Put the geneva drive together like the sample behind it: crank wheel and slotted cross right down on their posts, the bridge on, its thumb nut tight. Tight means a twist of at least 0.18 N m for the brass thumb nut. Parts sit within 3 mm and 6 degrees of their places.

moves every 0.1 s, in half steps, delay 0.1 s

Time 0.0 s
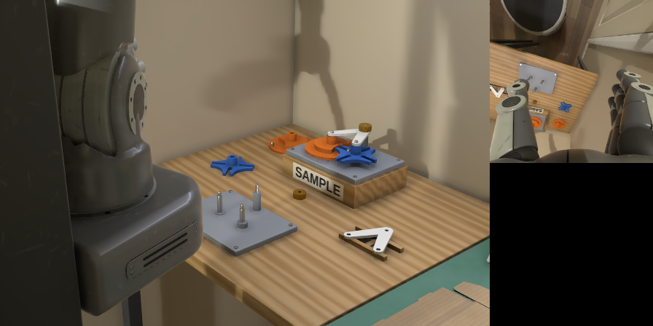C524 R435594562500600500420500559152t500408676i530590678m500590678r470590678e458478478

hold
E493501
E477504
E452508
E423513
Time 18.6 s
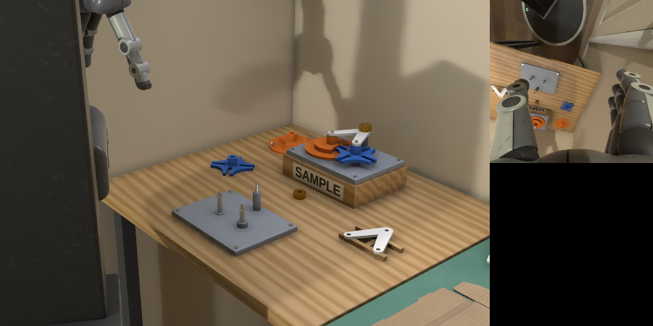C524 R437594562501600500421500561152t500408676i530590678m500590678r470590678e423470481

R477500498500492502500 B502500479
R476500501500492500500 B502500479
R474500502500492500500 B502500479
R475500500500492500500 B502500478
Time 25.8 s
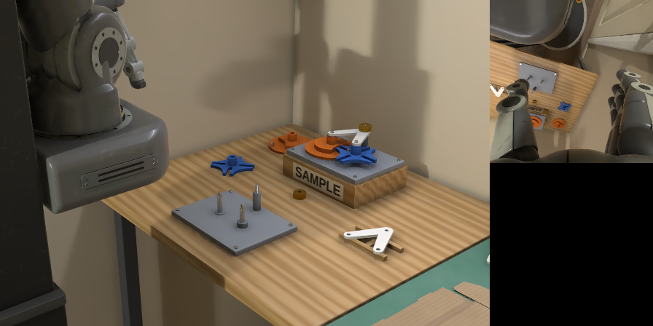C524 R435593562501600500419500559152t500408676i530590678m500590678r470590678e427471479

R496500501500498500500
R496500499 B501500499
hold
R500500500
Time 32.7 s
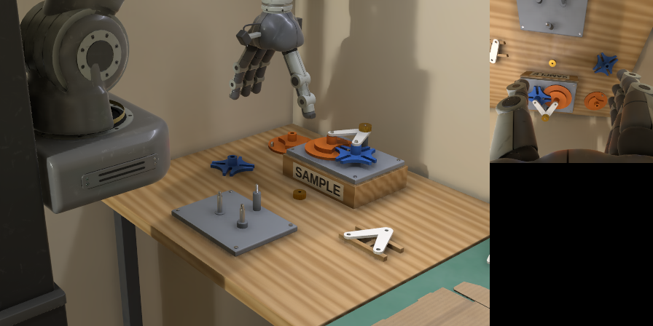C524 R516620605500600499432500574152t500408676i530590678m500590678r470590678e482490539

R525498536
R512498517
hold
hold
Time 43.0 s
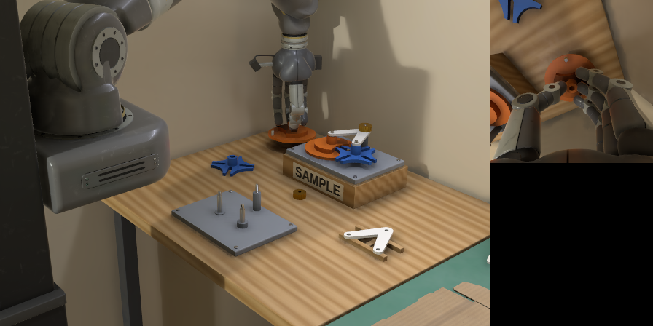C524 R526653657500600500488500599017t500480676i530516677m500520679r470515678e487540576

R476454473500478500500t500502499i500501500
R467442464500472500500m500496498
R463452460500468500500
R460472460500468500500m500495498
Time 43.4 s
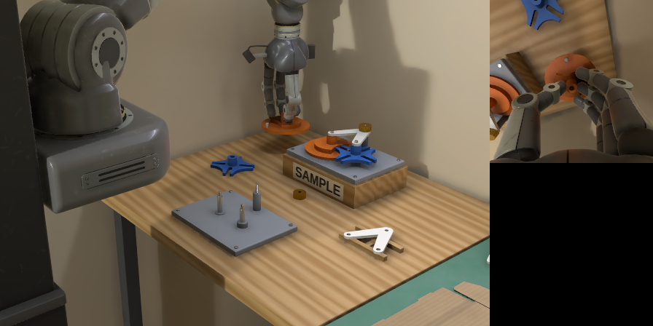C524 R520643651501600501470500595017t500479676i530516677m500520679r470516678e485524570

R464488461499468502500t500504499i500499500m500494498r500499500
R466494463499468502500t500505498
R466496463499468502500t500506498r500498499
R463496463499468502500t500505499i500499500
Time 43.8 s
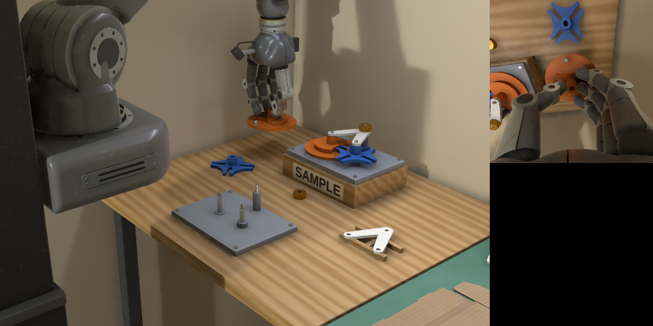C524 R512640642500600501447499585017t500480676i530516677m500520678r470516678e484514564

R464498461498468499500t500504499r500499500
R464498461498468499500
R466496463499468502500t500503499r500501500
R467494464499468502500t500502499i500501500m500495498r500501500
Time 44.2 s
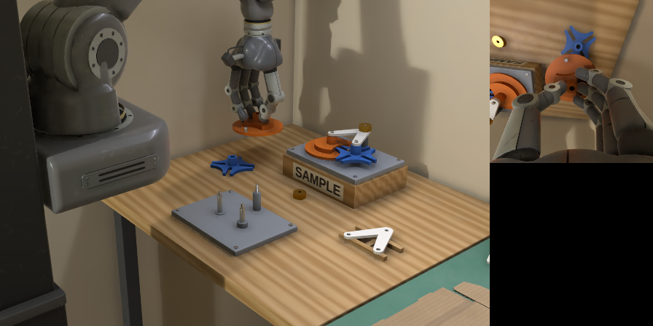C524 R505640634501600500429500571017t500480676i530515677m500520678r470515677e482508560

R467494461500468500500
R463496460500468500500m500495499
R467498458499468502500t500503499
R473500453499468502500t500504499i500499500m500494498
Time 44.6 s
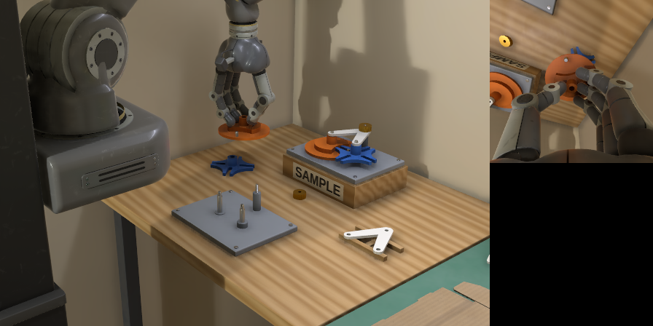C524 R496639624500600501412500548017t500479676i530516677m500520679r470515677e481501554

R480502451500468500500
R480500451500468500500m500494498
R481502449497468500500m500495498
R481504449499468502500t500503499
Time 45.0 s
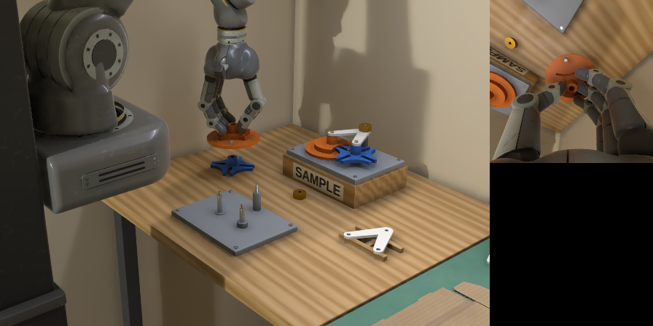C524 R492639615500600501404500527017t500480676i530515677m500520679r470515677e481497549

R483504451499468502500i500501500
R483504451500468500500
R481504449500468500500
R481502447499468502500
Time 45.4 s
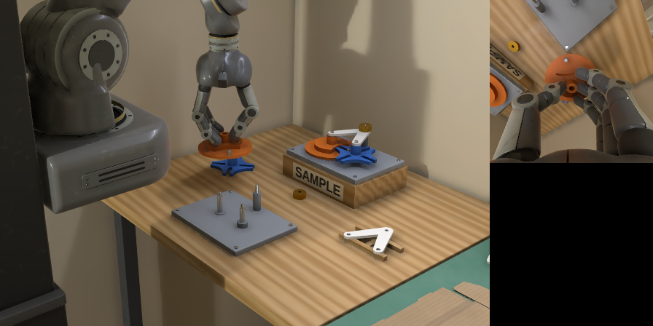C524 R487641602500600501400500499017t500480676i530516677m500520678r470515677e482492542

R484502456499474502500
R489502468500480500500
R492502484498488499500
hold
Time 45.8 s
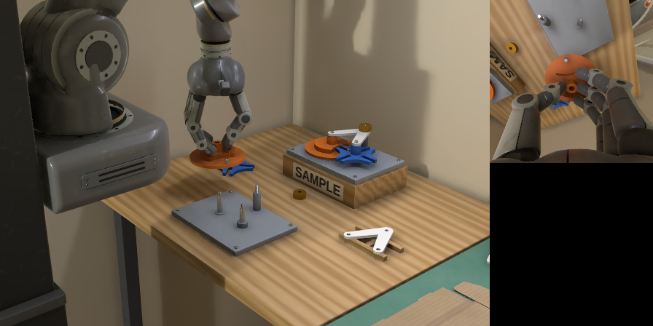C524 R484641594500600500402500480017t500480676i530516677m500520678r470515677e481490539

hold
hold
hold
hold
